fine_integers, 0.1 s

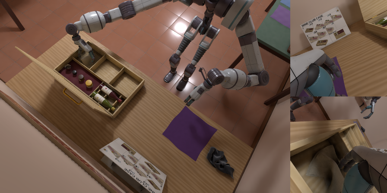R 829 -600 867, 38 7 -92, -20 98 -1, 91, tips 21 2 153, 30 113 154, 6 113 154. L 648 264 973, 0 -14 -99, -100 1 0, 50, tips 21 -23 153, 30 -93 155, 6 -93 154. Base. Camera 1326 247 2197, -36 -18 -91, -60 80 8
82876,-59973,86655,-2809,27280,490,9103,2120,200,15314,2993,11346,15432,595,11340,15436,64841,26359,97280,21378,-21606,1413,4991,2145,-2290,15301,2973,-9331,15474,592,-9313,15418,0,0,0

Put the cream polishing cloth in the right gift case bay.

82873,-59932,87252,-2535,27199,503,9127,2124,193,15313,2988,11369,15430,598,11362,15437,64905,26435,97282,21381,-21603,1417,4947,2145,-2304,15301,2971,-9343,15473,589,-9349,15419,-4,9,1
